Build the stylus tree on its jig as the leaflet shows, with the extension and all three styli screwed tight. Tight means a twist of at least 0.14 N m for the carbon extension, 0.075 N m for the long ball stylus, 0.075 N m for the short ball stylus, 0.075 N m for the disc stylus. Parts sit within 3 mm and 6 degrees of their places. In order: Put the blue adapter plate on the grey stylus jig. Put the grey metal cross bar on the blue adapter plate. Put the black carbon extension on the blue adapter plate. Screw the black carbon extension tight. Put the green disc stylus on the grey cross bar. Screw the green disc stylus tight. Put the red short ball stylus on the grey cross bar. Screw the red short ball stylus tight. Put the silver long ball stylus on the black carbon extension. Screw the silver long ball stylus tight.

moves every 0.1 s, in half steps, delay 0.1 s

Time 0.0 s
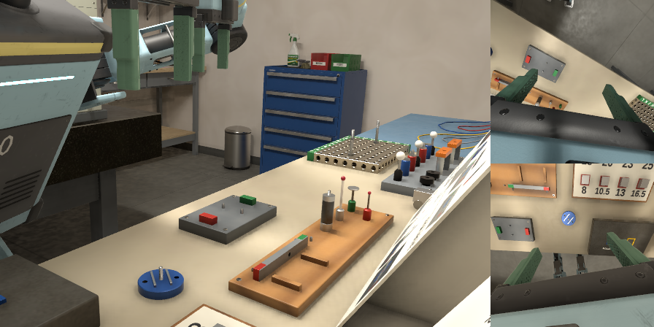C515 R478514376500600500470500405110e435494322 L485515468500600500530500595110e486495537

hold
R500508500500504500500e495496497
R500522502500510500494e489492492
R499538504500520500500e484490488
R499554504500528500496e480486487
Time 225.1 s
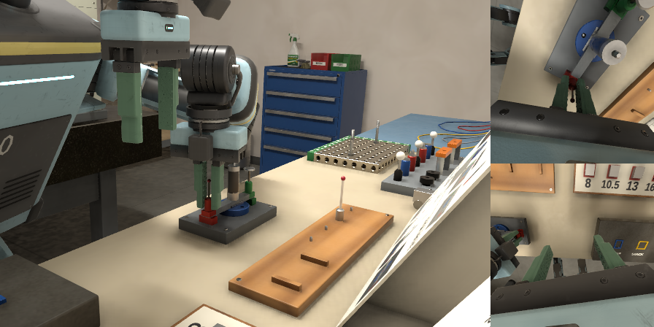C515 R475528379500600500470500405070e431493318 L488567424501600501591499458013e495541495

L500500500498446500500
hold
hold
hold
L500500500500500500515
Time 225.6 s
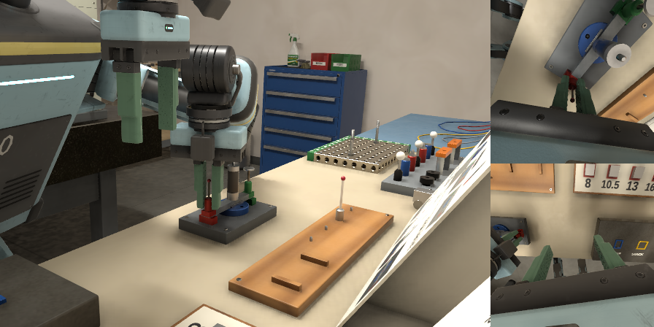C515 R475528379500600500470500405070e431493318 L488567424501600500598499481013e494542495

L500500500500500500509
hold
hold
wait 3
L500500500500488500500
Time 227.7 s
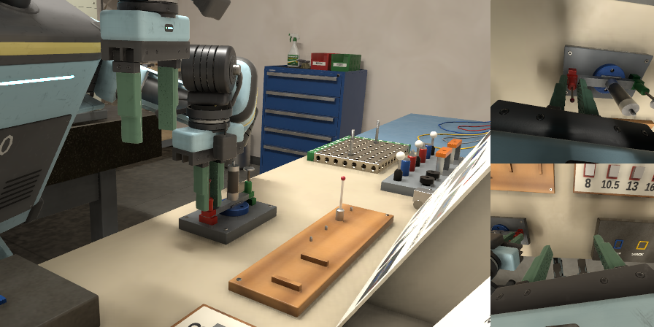C515 R475528379500600500470500405070e431493318 L488567424501600501565499576017e494544494

hold
L500500500500500500496
hold
L500500500500500500496
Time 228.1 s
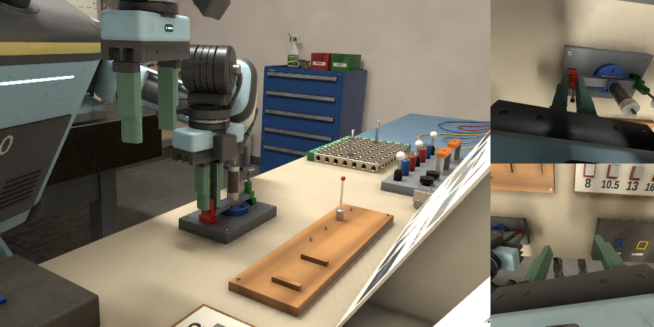C515 R475528379500600500470500405070e431493318 L488567424501600501566499575013e494544494

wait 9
L500500500500502500500
L500500500500510500500
L500500500500518500500
L500500500500522500500
L500500500500522500500
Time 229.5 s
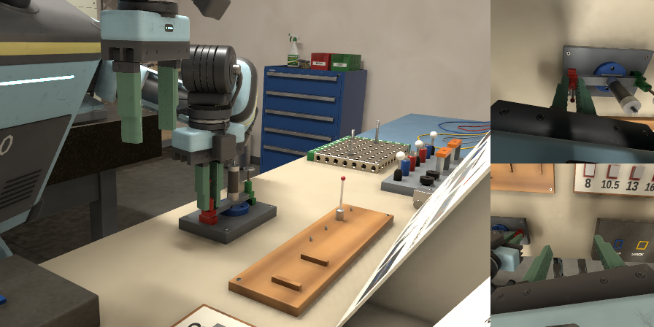C515 R475528379500600500470500405070e431493318 L488567424501600501571499570013e494543494

L500500500500522500500
L500500500500522500500
L500500500500522500500
L500500500500522500500
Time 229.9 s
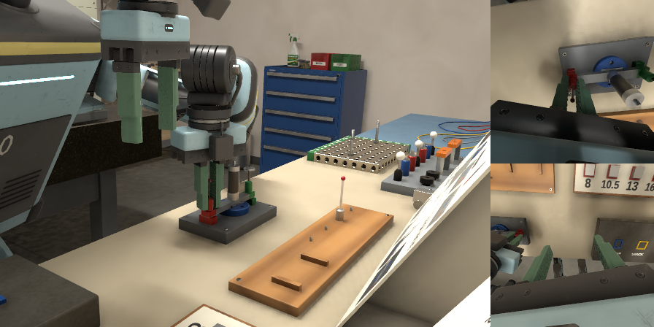C515 R475528379500600500470500405070e431493318 L488567425501600501583499556013e494542495

L500500498500520500500
L500500498500514500500
L500500500500510500500
L500500500500508500500
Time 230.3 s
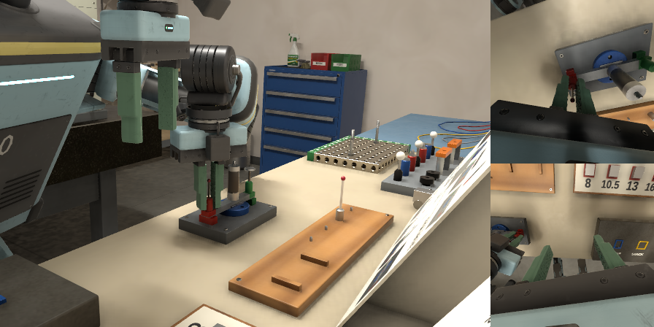C515 R475528379500600500470500405070e431493318 L488567424501600501589499545013e494542495

L500500500500508500500
L500500500500508500500
L500500500500508500500
L500500500500506500500
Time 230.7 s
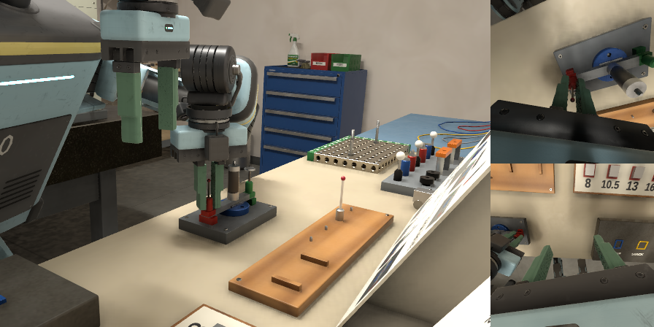C515 R475528379500600500470500405070e431493318 L488567424501600501592499540013e495542495

L500500500500506500500
L500500500500510500500
L500500500500516500500
L500500500500520500500
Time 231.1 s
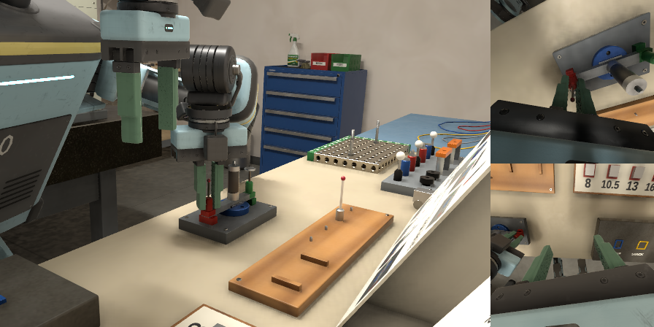C515 R475528379500600500470500405070e431493318 L488567424501600500594499534013e495542495

L500500500500520500500
L500500500500522500500
L500500500500522500500
L500500500500520500500
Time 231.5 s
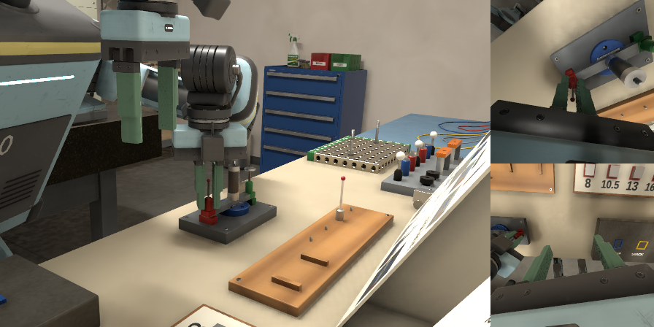C515 R475528379500600500470500405070e431493318 L488567424500600500598499521013e495541495

L500500500500514500500
L500500500500510500500
L500500500500508498500
L500500500500508498500
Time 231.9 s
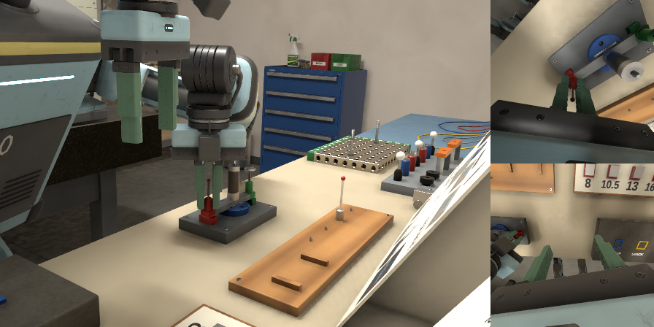C515 R475528379500600500470500405070e431493318 L488567424500600500600500509013e495541496

L500500500500508500500
L500500500500506500500
L500500500500508500500
L500500500502508500500
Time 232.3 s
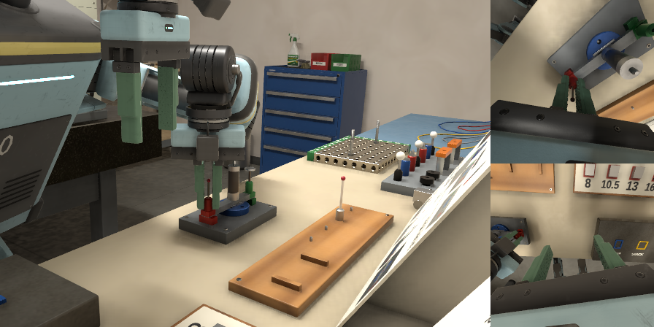C515 R475528379500600500470500405070e431493318 L488567424501600500600499504013e495541496

L500500500502508500500
L500500500500514500500
L500500502500516500500
L500500502500512500500
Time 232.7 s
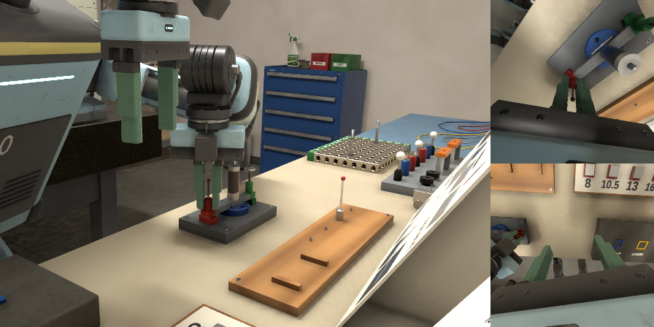C515 R475528379500600500470500405070e431493318 L488567424501600500600499495013e495540496

L500500502500508500500
L500500500500508500500
L500500500500506500500
L500500500500504500500
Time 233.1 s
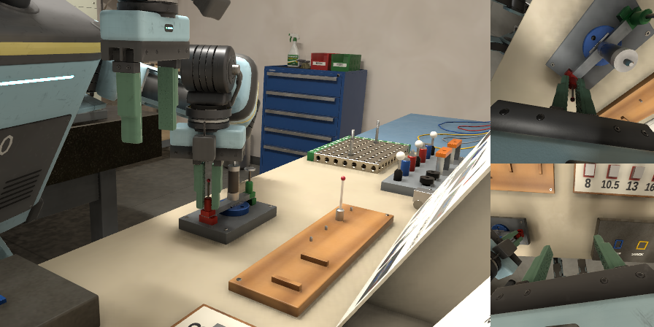C515 R475528379500600500470500405070e431493318 L488567424501600500599499489013e495540496

hold
hold
L500500500500500500515
L500500500500500500509
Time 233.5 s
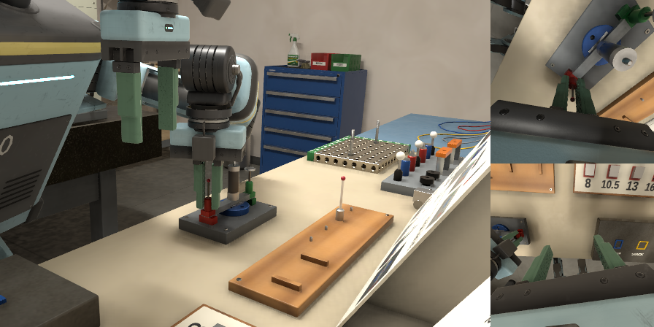C515 R475528379500600500470500405070e431493318 L488567424501600500599499488015e495540496

hold
hold
hold
hold
L500500500500488500500
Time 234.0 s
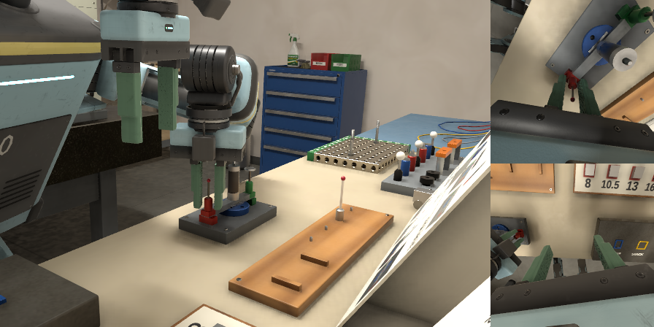C515 R475528379500600500470500405070e431493318 L488567424501600500599499488022e495540496

L500500500500454500500
L500500500500422500500
L500500502500408500500
L500500502500418500500
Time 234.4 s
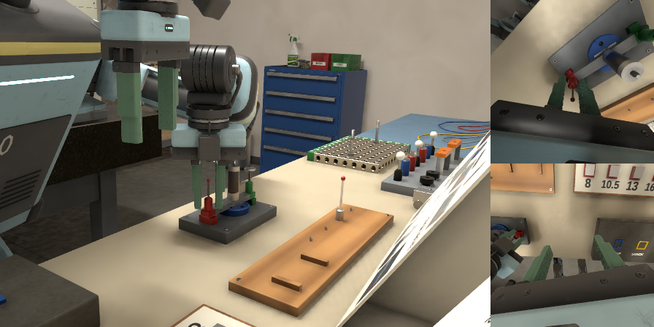C515 R475528379500600500470500405070e431493318 L488567424501600500598499519022e495541495

L500500502500452500500
hold
hold
hold
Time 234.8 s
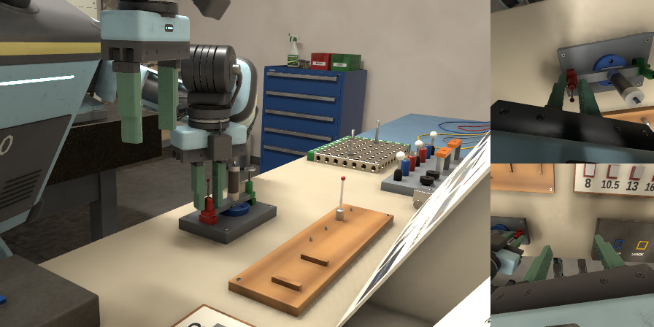C515 R475528379500600500470500405070e431493318 L488567425500600500584499555022e494543495

hold
L500500498500500500491
hold
L500500500500500500492
L500500500500500500494
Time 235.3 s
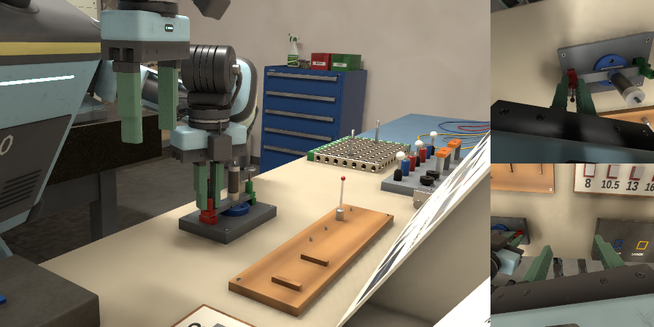C515 R475528379500600500470500405070e431493318 L488567425500600500584499555013e494543494

hold
L500500500500500500494
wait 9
L500500500500502500500
L498500500500512500500
L500500500500520500500
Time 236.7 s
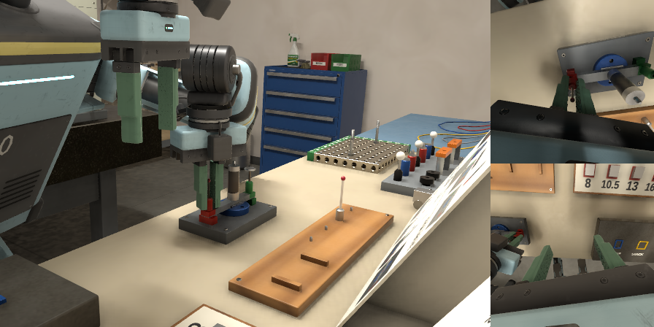C515 R475528379500600500470500405070e431493318 L488567425500600500586499552013e494543495

L500500500500520500500
L500500500500514500500
L500500500500496500500
hold
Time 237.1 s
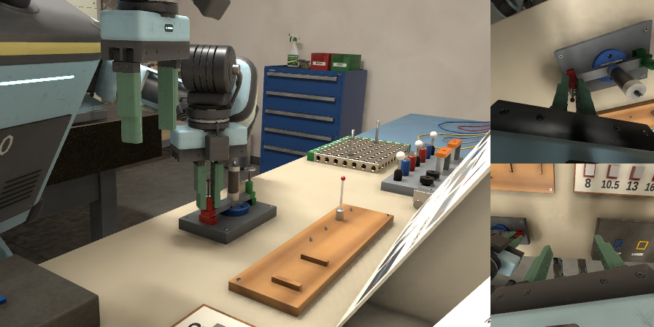C515 R475528379500600500470500405070e431493318 L488567425500600500589499545013e494543495

hold
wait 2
L500500500500500500515
L500500500500500500509
hold
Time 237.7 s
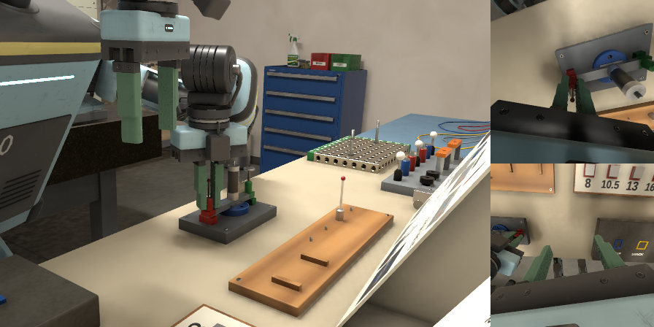C515 R475528379500600500470500405070e431493318 L488567425500600500589500546021e494543495

hold
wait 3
L500486500e507480503
L500470500500500500504e513456504
L498452500500502500500e517436506
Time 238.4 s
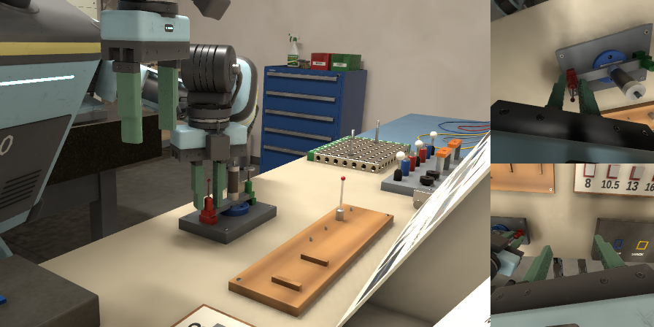C515 R475529379500600500470500405070e431493318 L488565425501600500588499547022e495538495

L500442500500504502505e515426506
L510442501500508502500e511424507
L522448501500512500500e508430511
L538462501500518500500e506436511
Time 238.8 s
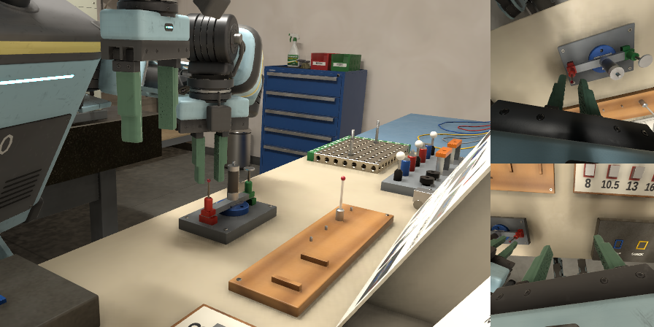C515 R475528379500600500470500405070e431493318 L489553425500600500590500543022e498523497

L551472503500524500500e502442516
L556486508500530500500e499446520
L558494512498532500500e497454523
L559502516500532500500e498476516
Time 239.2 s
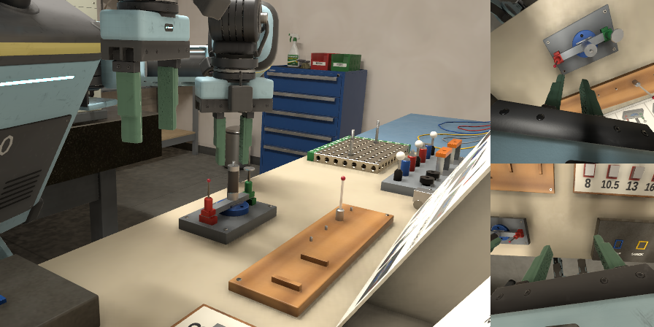C515 R475528379500600500470500405070e431493318 L500548426500600500597500524027e498511501

L561502516500532500500e498492514
L559500516500532500500
L559498516500532500500
L559504516500532500500
